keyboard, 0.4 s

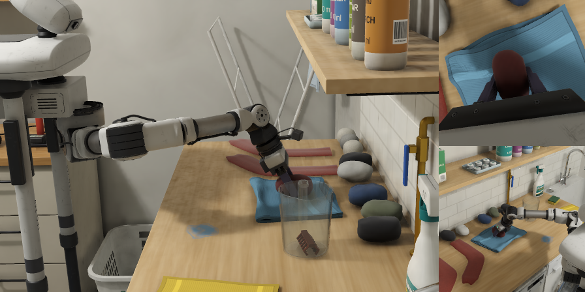R 179 597 1679, 46 88 -4, -11 1 -99, 55. Camera 628, -1 27 96, 100 4 0

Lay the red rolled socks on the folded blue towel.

> a2 r2 z37
